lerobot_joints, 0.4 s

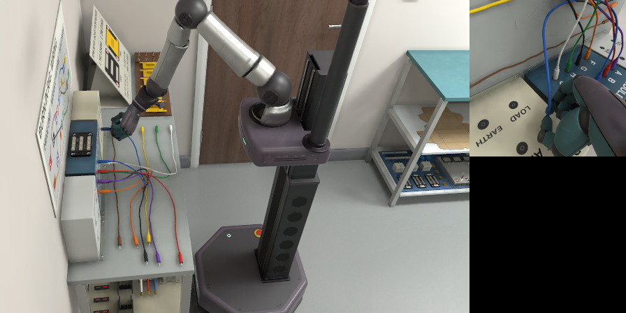R joints 26 56 -4 103 -72 -43 -73, 596 -163 133, 87 -24 -43, -1 86 -50, 0, tips 18 37 106, 18 56 108, 6 43 74, -10 41 66, -21 39 59. Torso joints 858. Base. Camera 494 1208 1295, -20 -70 -68, -98 17 11
{"j1.pos": 25.7, "j2.pos": 56.3, "j3.pos": -4.4, "j4.pos": 102.8, "j5.pos": -72.2, "j6.pos": -43.2, "j7.pos": -72.7, "grip.pos": 0, "thumb_x.pos": 17.8, "thumb_y.pos": 36.5, "thumb_z.pos": 106.2, "index_x.pos": 18.5, "index_y.pos": 56.4, "index_z.pos": 108.0, "middle_x.pos": 6.4, "middle_y.pos": 43.2, "middle_z.pos": 74.1, "ring_x.pos": -9.5, "ring_y.pos": 40.6, "ring_z.pos": 65.5, "little_x.pos": -21.5, "little_y.pos": 38.8, "little_z.pos": 59.4, "t1.pos": 858.1, "forward.pos": 0.0, "left.pos": 0.0, "turn_left.pos": 0.0}

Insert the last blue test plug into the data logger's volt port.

{"j1.pos": 24.9, "j2.pos": 57.1, "j3.pos": -4.1, "j4.pos": 100.1, "j5.pos": -73.2, "j6.pos": -42.1, "j7.pos": -70.1, "grip.pos": 0, "thumb_x.pos": 18.8, "thumb_y.pos": 42.5, "thumb_z.pos": 102.2, "index_x.pos": 20.8, "index_y.pos": 47.0, "index_z.pos": 103.9, "middle_x.pos": 6.4, "middle_y.pos": 43.3, "middle_z.pos": 69.2, "ring_x.pos": -9.5, "ring_y.pos": 40.7, "ring_z.pos": 61.3, "little_x.pos": -20.5, "little_y.pos": 40.0, "little_z.pos": 56.2, "t1.pos": 858.2, "forward.pos": 0.0, "left.pos": 0.0, "turn_left.pos": 0.0}
